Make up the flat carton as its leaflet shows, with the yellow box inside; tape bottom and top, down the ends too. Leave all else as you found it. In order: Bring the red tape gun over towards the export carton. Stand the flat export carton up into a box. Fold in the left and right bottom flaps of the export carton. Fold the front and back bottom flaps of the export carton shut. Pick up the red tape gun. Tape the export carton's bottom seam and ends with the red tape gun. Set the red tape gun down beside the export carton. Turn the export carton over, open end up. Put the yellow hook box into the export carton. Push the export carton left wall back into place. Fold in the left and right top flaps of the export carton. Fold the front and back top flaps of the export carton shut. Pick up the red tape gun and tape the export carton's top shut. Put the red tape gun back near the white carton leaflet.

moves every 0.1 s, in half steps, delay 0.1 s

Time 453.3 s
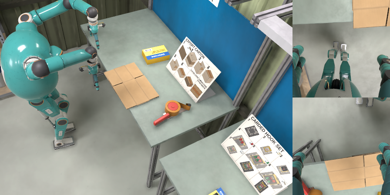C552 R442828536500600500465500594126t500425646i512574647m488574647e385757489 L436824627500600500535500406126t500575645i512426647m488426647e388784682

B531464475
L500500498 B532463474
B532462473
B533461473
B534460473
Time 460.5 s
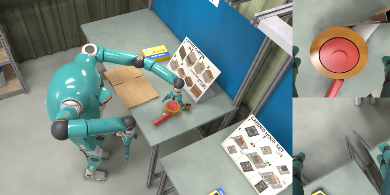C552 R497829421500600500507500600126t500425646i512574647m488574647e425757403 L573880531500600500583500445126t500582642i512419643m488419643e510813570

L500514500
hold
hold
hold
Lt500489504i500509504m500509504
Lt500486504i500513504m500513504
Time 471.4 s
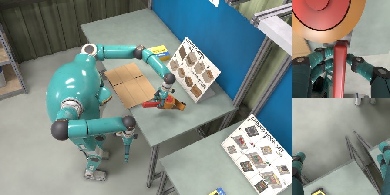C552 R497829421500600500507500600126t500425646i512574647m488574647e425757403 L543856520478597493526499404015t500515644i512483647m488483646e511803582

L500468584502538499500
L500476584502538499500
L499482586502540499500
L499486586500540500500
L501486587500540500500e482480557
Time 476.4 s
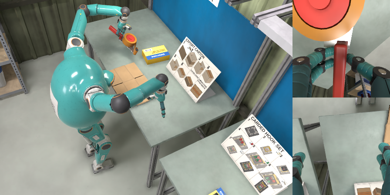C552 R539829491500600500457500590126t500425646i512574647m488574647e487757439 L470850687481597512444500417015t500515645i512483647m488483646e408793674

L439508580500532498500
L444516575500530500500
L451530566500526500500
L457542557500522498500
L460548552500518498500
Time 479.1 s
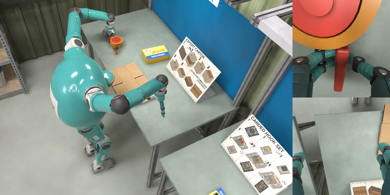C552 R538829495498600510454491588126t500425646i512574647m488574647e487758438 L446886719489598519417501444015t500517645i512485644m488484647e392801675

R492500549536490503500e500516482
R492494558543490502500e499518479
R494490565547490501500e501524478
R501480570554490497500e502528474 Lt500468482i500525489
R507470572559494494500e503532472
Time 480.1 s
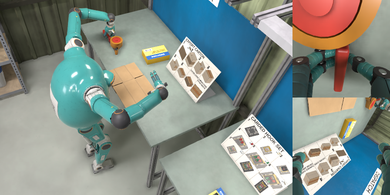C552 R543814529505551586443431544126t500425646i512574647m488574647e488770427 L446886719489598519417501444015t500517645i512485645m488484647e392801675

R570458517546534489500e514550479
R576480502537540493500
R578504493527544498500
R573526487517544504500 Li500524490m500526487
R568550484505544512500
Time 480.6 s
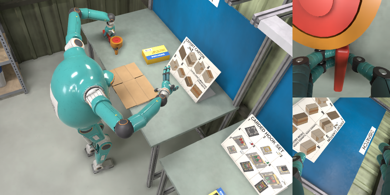C552 R565809530543517589455419537126t500425646i512574647m488574647e493787421 L446886719489598519417501444015t500517645i512485645m488484647e392801675

R553572486493540519500e529552501
R532588496484530523500e532552504
R510608500474520529500e532552512
R489606510470510532500e534548514
R467606519465498535500e536546519
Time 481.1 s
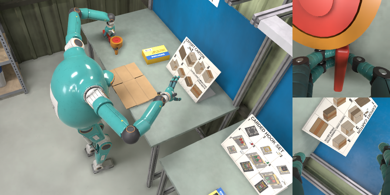C552 R572835528557542571485421559126t500425646i512574647m488574647e501801423 L446886719488598519417501444015t500517645i512485645m488484647e392801675

R442598527465486535500
R426590531465476535500
R421562536466468531500
R417546537470462528500
R416532533475458525500
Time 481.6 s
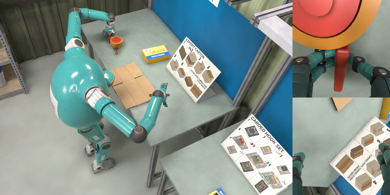C552 R552857537523576561488440579126t500425646i512574647m488574647e512810431 L446886719488598519417501444015t500517645i512485645m488484647e392801675

R417522527478458521500 Li500523491m500526486
R421514520481458520500e528510536
R429508513484460517500e524504535
R440502510486464515500e521504530
R449502506490470514500
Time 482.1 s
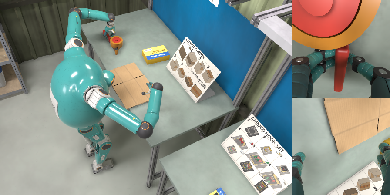C552 R532860541490586550468450581126t500425646i512574647m488574647e518813439 L446886719489598519417501444015t500517645i512485645m488484646e392801675

R462498503494476509500
R473498502495484505500
R485498502497492503500
hold
hold
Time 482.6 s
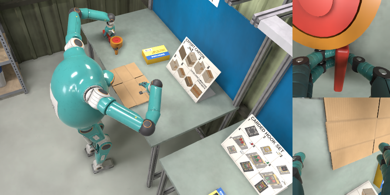C552 R523860542477588543458452577126t500425646i512574647m488574647e521814444 L446886719488598519417501444015t500517645i512485645m488484646e392801675

L500500500500500498500
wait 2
Lt500468481i500523492m500527486
hold
L500500500500500498500
hold
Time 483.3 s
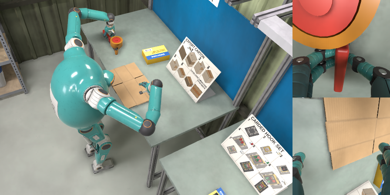C552 R523860542477587543459452577126t500425646i512574647m488574647e521814444 L446885719490598518417502444015t500517645i512485646m488484646e391800675

hold
hold
R500502500t500506500i500494500m500494500 L500500500501500502500t500478489i500515495m500518492
R500504498t500512500i500488500m500488500 Lt500494498i500504499m500505498
R500508498t500511500i500489500m500489500 L502502500501500504500t500501500i500499500m500499500
R500510500t500509499i500490499m500490499 L500500500500500506500t500502500i500498500m500498500
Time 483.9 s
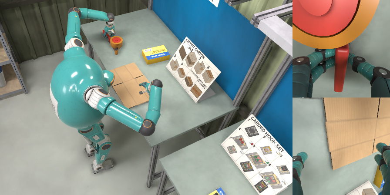C552 R523861541477587543459452577113t500434646i512564647m488564647e521815443 L446885719490598518417502444018t500518645i512484646m488483647e391800675

R500512502t500507500i500489500m500489500 L500488500t500503500i500497500m500497500
R500512500t500506500i500489500m500489500 L500468502501500502500t500505500i500495500m500495500
R500512500500498500500t500506500i500488500m500488500 L498442501t500513500i500486500m500487500
R500514500t500507500i500489500m500489500 L499428496500498500500t500520500i500479501m500480500
R500514500t500507500i500489500m500489500 L507432481496490501500t500524500i500475501m500475500
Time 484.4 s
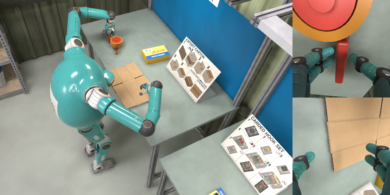C552 R523864542477587543458452577086t500445646i512548647m488548647e521816444 L445876719488597519417500444038t500528646i512473646m488473647e389797674

R500512500t500508500i500488500m500488500 L515444463490480500500t500526500i500473500m500473500
R500514500t500509500i500488500m500488500 L523460440486470499500t500526499i500473499m500473499
R500514500t500509500i500488500m500488500 L527472418482460498500t500528499i500474499m500473499
R500512500t500509500i500488500m500488500 L531480407480456499500t500518499i500482499
R500512500t500511500i500487500m500487500 L533482407480454499500
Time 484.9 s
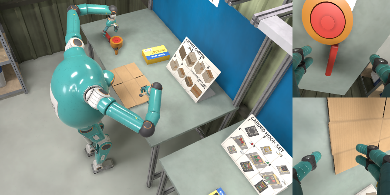C552 R523867542477587543458452577059t500456646i512532647m488532647e521818444 L450865706486599506432495427113t500566646i512436647m488435647e390794674

R500512498t500512500i500487500m500487500 L533484407478454497500t500503500i500497500
R500512498t500512500i500487500m500487500 L531484407478454497500t500501500
R498514500t500513500i500494500m500494500 L531486407478454497500
R498514500t500513500i500494500m500494500 L531492407480454497500e500490498
R500512500t500513500 L529502406480454497500
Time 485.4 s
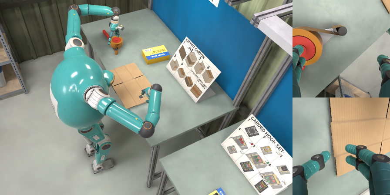C552 R523871541477587543458452577024t500474646i512515647m488515647e521819443 L459860679491598482468480407126t500575645i512426647m488426646e392794674

R500512500t500504499i500495499m500495499 L529514406478456497500
R500514502t500513494i500488495m500488495 L529528406478456497500
R500514502t500504499i500497499m500497499 L529534408480456497500
R500512500t500511496i500493497m500493497 L529538408480456497500
R500512500t500515493i500490495m500490495 L528540410480456497500
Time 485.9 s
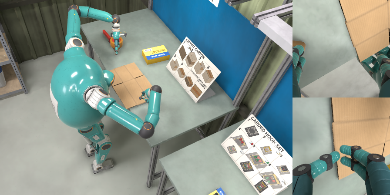C552 R523874542477587543458451577000t500490643i512505644m488505644e520821444 L468865653505593463507463407126t500575645i512426647m488426646e392794674

R500512500t500497502i500505502m500505502 L527536414480458497500
R500510500i500508503m500508503 L526532422483462496500
R500508498 L519524439486472497500
Rt500497502 L512514460492480498500
L505506481496490499500
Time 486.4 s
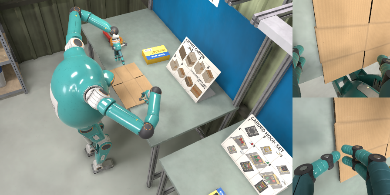C552 R523877541477587543458451577003t500489645i512509646m488509646e520823444 L475873631523586454537448423126t500575645i512426647m488426646e393799675

R500502500
hold
hold
R495526511 L504516499
R490550522 L509530496e520510503
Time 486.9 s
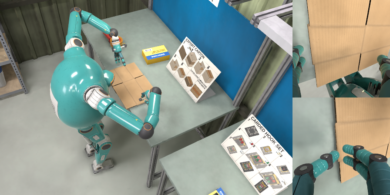C552 R523878541477587543458452577005t500488646i512510646m488510646e520823444 L476874628525585453540447425126t500575645i512426647m488426646e394800675

R489552518 L508532494
R496540507 L506522493
R498526501 L501514494
R498516501 L499508498
R500508500 L500504498
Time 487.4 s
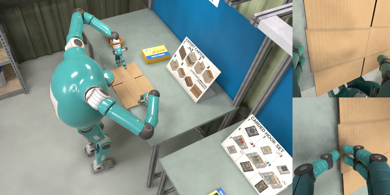C552 R521889545477587543458451577005t500488646i512510646m488510646e520830447 L478881627525585453540447425126t500575645i512426647m488426646e397802676

R502504500
L500500498
hold
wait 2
L502500499
R500502502t500498500 L503500495
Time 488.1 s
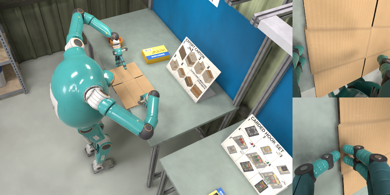C552 R521890545477587543458452577004t500489645i512511646m488511646e520831447 L478881626525585453540447425126t500575645i512426647m488426646e398803676

R496502507 L504500491
R493502513t500498501 L505500489
R489502520t500498501 L504500493
R484502525503500503500 L502500499
R485500519516500510500 L502500500496500499500
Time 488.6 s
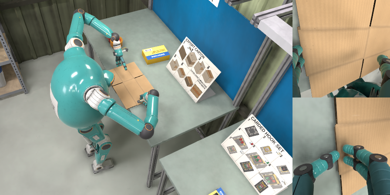C552 R521890547477588542458452577006t500488645i512511646m488511646e521831449 L479881625525585454540447425126t500575645i512423645m488423645e399803676

R491496510531500518500t500500501 L502498500493500496500i500506503m500506503
R495490503540500522500 L500496498491500494500i500509504m500509504
R498484501542500523500t500503500 L500496498489500493500i500511504m500511504
R500478502533500516500t500506499 L501496494487500493500i500512505m500512505
R499476504520500509500t500508498e487504486 L504494493487500493500i500513505m500513505
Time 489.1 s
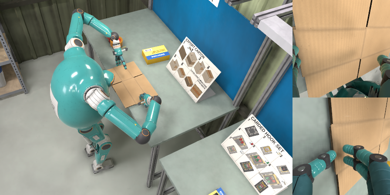C552 R519887548465568564468426560012t500482648i512511646m488511646e514837441 L478880626527582450539443428126t500575645i512419644m488419644e396803676

R499478504513500505500t500509497 L505494489487500495500i500515506m500515506
R500480502511500505500t500510497 L507496487487500493500i500516506m500516506
R497484503t500511497 L508498485489500493500i500518506m500517507
R497484503505500503500 L506500485i500519507m500519507
R497482503505500503500t500509497 L506500483493502496500i500519507m500519507
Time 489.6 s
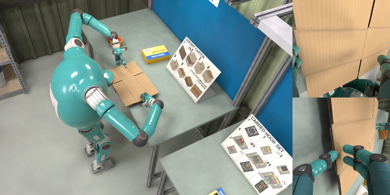C552 R520881547463561570471421554007t500487646i512511646m488511646e512836438 L478879626530578445538438431126t500575645i512421644m488421644e395804676

R498482501505498503500 L509500482i500519507m500519507
R497482503505498503500t500506498 L509498480493500496500i500519506m500519506
R497480503505500503500t500504499 L509496480491500496500i500518506m500518506
R495478503505500503500t500502500 L509496480i500518506m500518506
R495480503505500503500t500500501 L511494480
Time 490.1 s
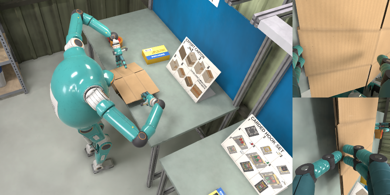C552 R522877546462559571472419552000t500493643i512511646m488511646e512834437 L479879624530577444537436432126t500575645i512425646m488425646e395804676

R495486505t500499501 L509494482493502496500m500517505
R494496507t500497502
Li500515504
Rt500495503 L507498487495500497500m500515504
Rt500495503 Li500514504m500514504
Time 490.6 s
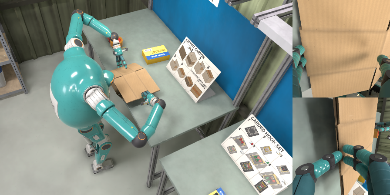C552 R522873545462557573473418550000t500493643i512511646m488511646e511833436 L480879623530576443537435433126t500575645i512428647m488428647e396805676

Rt500494503 L505498487
Rt500495503 Li500513504
Rt500495503 Lm500513504
hold
Li500512504
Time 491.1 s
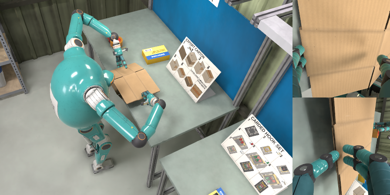C552 R522873545462557572473418551007t500487646i512511646m488511646e511833436 L480879623531576443537435433126t500575645i512427647m488427647e396805676

Lm500512504
R491500510t500500501
R494490509503498503500 L508498483
R494478509507498504500 L512496478493500496500i500512504
R494468507507500504500t500502500 L514494475491500494500m500513504
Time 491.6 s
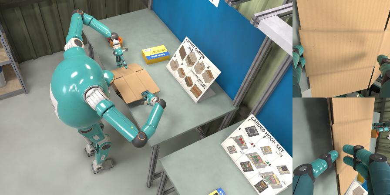C552 R522871545461557573473418550008t500485647i512511646m488511646e511833436 L480879622531576443537435433126t500575645i512426647m488426647e396805676

R494466507509500504500 L515492471489500493500i500513504
R494466509509498506500t500502500 L513490472486496488500
R491466512509498506500t500501500 L508488475484492482500
R484466525509500504500e507496506 L501486486482486473500
R479470534509500504500t500497501 L495484495479480468500
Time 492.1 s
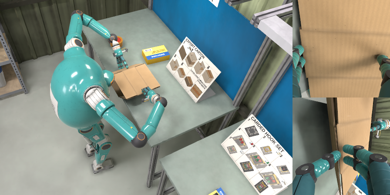C552 R521861546459550576476413544003t500491645i512511646m488511646e512830435 L482876619543566439532425442126t500575645i512427647m488426647e392806676

R476474537509500506500 L494486500479478468500
R476476537507498506500t500496502 L494490500480478472500
R476480537507498504500 L494494500482480475500i500510503
R476484537507500504500 L494496500483482477500e453540488
R476486537507500504500t500495502 L493496502484482480500t500498501i500506501
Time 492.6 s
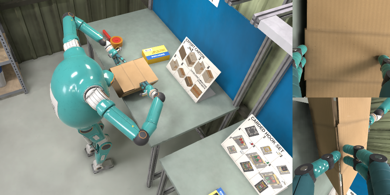C552 R517854553458545579479411540003t500491644i512511646m488511646e514831438 L480873622567544441522411459126t500577645i512431649m488427647e379810673

R476486539507498504500t500495503 L493496502484480482500i500503501
R475488543509498506500t500495503 L491496504482476481500t500497502i500500499m500511503
R472490547509500506500t500495503 L488496505482474479500i500494498m500510503
R471492549509500504500 L490498508482474479500t500495503i500492498
R474492547507500504500e515514532 L491498510482476481500t500494503i500492498m500507502
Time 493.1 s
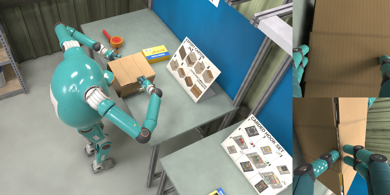C552 R512850563457539581482408535007t500486646i512511646m488511646e517835443 L477872626585521452512403480126t500579644i512432648m488430648e362827666

R475496543507500504500e513512530 L491500510483484485500t500493503m500506502
R479496536507500504500t500500501 L494500507486490490500t500492502m500504501
R483500527t500502500 L499500504491496494500t500492503m500503501
R487500519 L500498500497500495500t500491503m500502501
R491502512503498503500t500503499 Lm500502501
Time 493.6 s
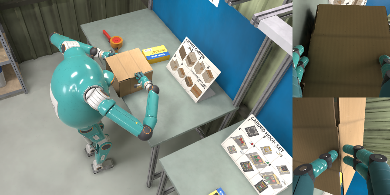C552 R508849571456536582483407532009t500485647i512511646m488511646e520837449 L475872630592503460502400498126t500578644i512426647m488430648e352843654

R494500509 Lt500491504m500501501
Rt500504498 L504500493t500491503m500501500
R494498507502500500500 Lt500491503m500501500
Rt500505498 Lt500491503m500501500
Lm500501500
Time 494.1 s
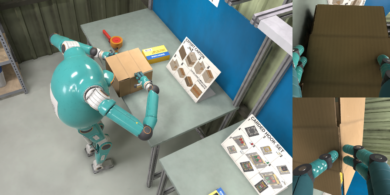C552 R508850571456535582483406531007t500486646i512511646m488511646e520838450 L475872630592502460501400498126t500575645i512426647m488428647e351843654

Rt500505499 Lm500501501
L504500493t500491501i500506500m500500501
L503504495509502504500t500493501i500510500m500499500
L501506494513502507500i500504500
Rt500504499 L501506496513500507500t500493501i500503500
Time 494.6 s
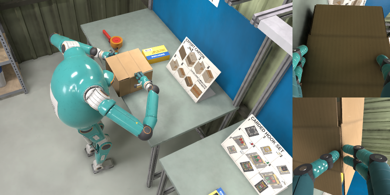C552 R508850571456535582483406531006t500488645i512511646m488511646e519837450 L475872630592503460502400497126t500574644i512434647m488425647e352843654

L501504494513500505500
Lt500493501
Lt500493501
Rt500503500 L504498491t500496502m500504501
Lt500492504i500505501m500508503
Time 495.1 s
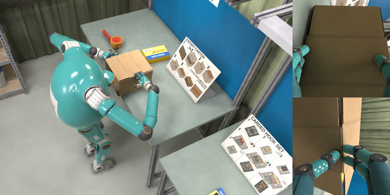C552 R508850571456535582483406531005t500489645i512511646m488511646e519837450 L474873631592506461504400493123t500570644i512435647m488425646e351841654

Rt500495501i500507500m500507500 Lt500491504i500506501m500508503
Rt500484501i500515500m500515500 Lt500490503m500508502
Rt500473500i500522500m500522500 Lt500491502i500504501
Rt500465498i500526500m500526500 Lt500492501i500504500m500506501
Rt500457496i500527500m500527500 Lt500492501i500504500m500507502
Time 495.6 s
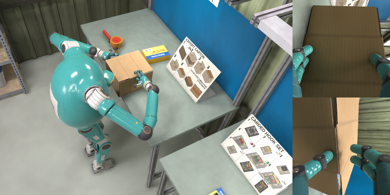C552 R507849571456535582484406531051t500464645i512532647m488532647e520838450 L474873630592507461504400492107t500561648i512442648m488432648e351841655

Rt500463494i500522500m500522500 Lt500492500i500505500m500508501
Rt500474495 Lt500493500i500504500m500509501
Rt500487497 Lt500509498i500491499m500498498
R500500500500500500500t500498501 Lm500497497
Rt500505503 Lt500510498m500496497
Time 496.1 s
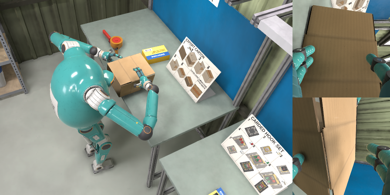C552 R507849572455535583484406530111t500425640i512553647m488553647e520838450 L475873630592508461505401490106t500561647i512439648m488437648e352840655

Rt500509504 Li500497499m500498498
Rt500512504 Lm500498498
Rt500513503
Rt500512503
Rt500511502 Lm500499500
